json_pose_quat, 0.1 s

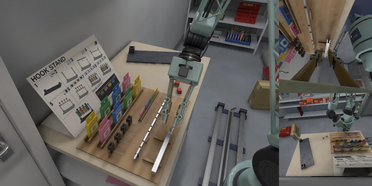R 395 -104 950, 0 70 -71, -100 0 0, 26. Base. Camera 293 426 1529, 31 -70 -64, -91 -42 1
{"arm": {"position": [0.395, -0.104, 0.950], "rotation": [0.267, -0.654, 0.656, 0.267], "gripper": 0.026}, "base": [0.000, 0.000, 0.000]}

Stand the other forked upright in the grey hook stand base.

{"arm": {"position": [0.389, -0.082, 0.944], "rotation": [0.270, -0.653, 0.655, 0.269]}}
